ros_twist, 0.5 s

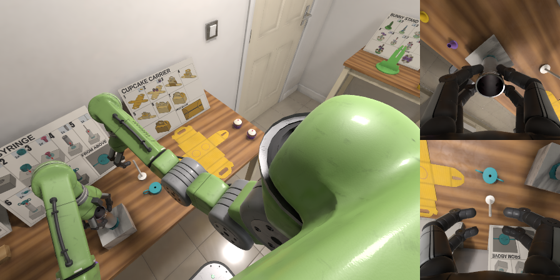R 597 -115 185, 0 0 -100, -16 99 0, 42, tips 18 -29 131, 18 29 130, -18 29 131, -18 -29 131. L 485 72 156, 0 0 -100, 71 -70 0, 21, tips 20 18 144, 18 -19 145, -18 -19 145, -18 19 145. Base. Camera 90 -51 824, 46 -42 -79, -67 -74 0

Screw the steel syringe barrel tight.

right_twist: {linear: {x: 0.000, y: 0.000, z: 0.000}, angular: {x: 0.00, y: 0.00, z: 0.00}}
right_gripper: {position: 0.042}
right_thumb: {thumb_x: 0.000, thumb_y: 0.000, thumb_z: 0.000}
right_index: {index_x: 0.000, index_y: 0.000, index_z: 0.000}
right_middle: {middle_x: 0.000, middle_y: 0.000, middle_z: 0.000}
right_ring: {ring_x: 0.000, ring_y: 0.000, ring_z: 0.000}
left_twist: {linear: {x: 0.001, y: -0.001, z: -0.001}, angular: {x: 0.00, y: 0.00, z: -0.43}}
left_gripper: {position: 0.006}
left_thumb: {thumb_x: 0.000, thumb_y: 0.000, thumb_z: 0.000}
left_index: {index_x: 0.002, index_y: -0.001, index_z: 0.002}
left_middle: {middle_x: 0.002, middle_y: 0.001, middle_z: 0.000}
left_ring: {ring_x: 0.002, ring_y: 0.000, ring_z: 0.001}
cmd_vel: {linear: {x: 0.000, y: 0.000}, angular: {z: 0.000}}
